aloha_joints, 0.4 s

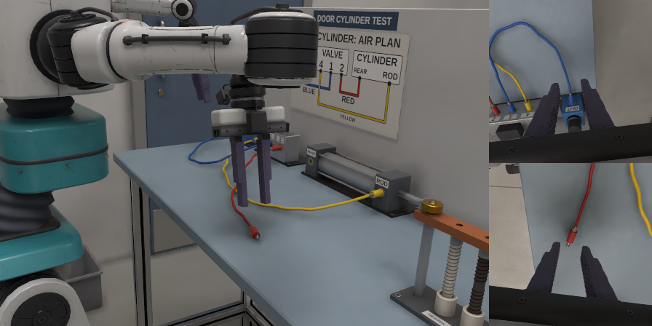R joints 101 68 -106 132 87 -97 168, 315 -322 75, -6 -23 -97, 97 -24 -1, 34. L joints 111 41 -109 88 98 -75 36, 571 231 158, 23 -3 -97, 15 99 0, 35. Torso joints 368. Base. Camera -211 -951 404, 59 75 -30, 79 -62 3
[1.944, 0.720, -1.907, 1.534, 1.714, -1.311, 0.633, 0.27, 1.760, 1.184, -1.844, 2.311, 1.512, -1.692, 2.933, 0.27, 0.368, 0.000, 0.000, 0.000]

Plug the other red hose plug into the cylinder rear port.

[1.943, 0.721, -1.907, 1.535, 1.713, -1.310, 0.633, 0.27, 1.653, 1.154, -1.940, 2.278, 1.359, -1.567, 2.965, 0.27, 0.368, 0.000, 0.000, 0.000]
